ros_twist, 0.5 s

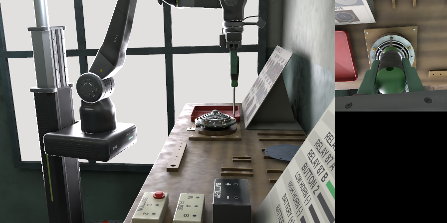R 623 -38 222, 0 1 -100, 25 -97 -1, 31. Base. Camera 893 -1253 378, -38 90 -23, 93 38 -4

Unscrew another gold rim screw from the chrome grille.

twist: {linear: {x: -0.008, y: -0.001, z: 0.000}, angular: {x: 0.00, y: 0.00, z: 0.05}}
gripper: {position: 0.021}
cmd_vel: {linear: {x: 0.000, y: 0.000}, angular: {z: 0.000}}
